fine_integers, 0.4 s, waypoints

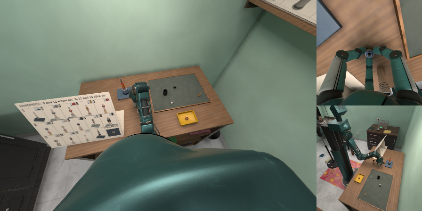R 524 -44 846, 0 0 -100, -93 -37 0, 21, tips 0 -19 153, 17 10 153, -15 9 153. Base. Camera 98 -25 1493, 48 -19 -86, -36 -93 0
52417,-4361,84567,-25951,17609,-6,2061,0,-1870,15293,1724,995,15278,-1490,860,15275,0,0,0

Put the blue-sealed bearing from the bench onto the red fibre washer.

52419,-4388,84603,-25951,17610,-5,195,0,-903,14878,631,342,14665,-304,211,14668,5,15,-1
